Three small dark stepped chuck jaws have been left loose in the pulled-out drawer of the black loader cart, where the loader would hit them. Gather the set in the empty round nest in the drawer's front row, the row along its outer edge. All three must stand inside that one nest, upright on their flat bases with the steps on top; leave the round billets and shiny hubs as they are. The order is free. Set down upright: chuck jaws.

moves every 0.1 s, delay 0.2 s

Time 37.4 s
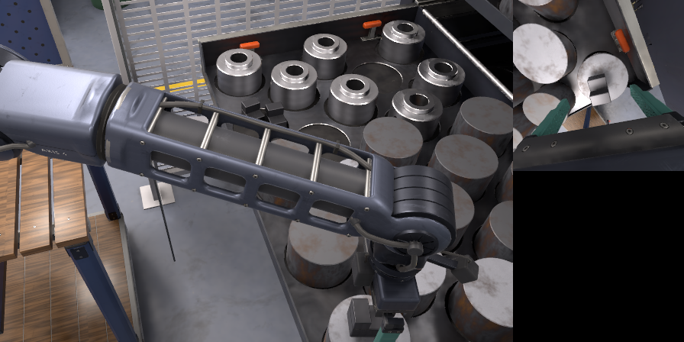C549 R541664325500600500499500400110e420590352

R501508500500499500460
R502517501500499500460
R502528501500499500460
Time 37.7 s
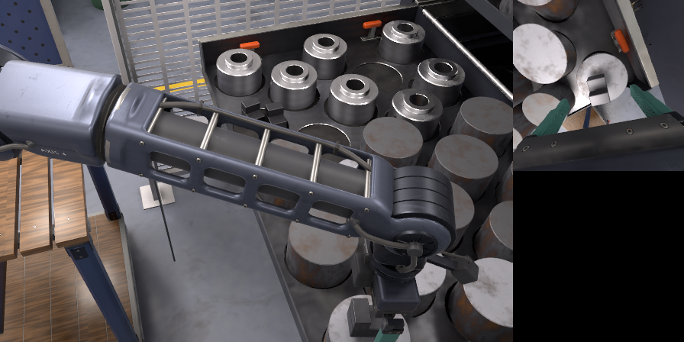C549 R541664324500600500499500400110e420590352

R502534501500499500500
R501532501500499500460
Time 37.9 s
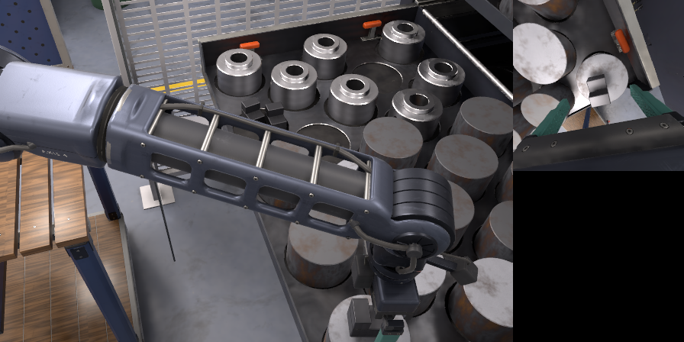C549 R541667324500600500500500400110e420591351

R500526500500499500476
R500515500
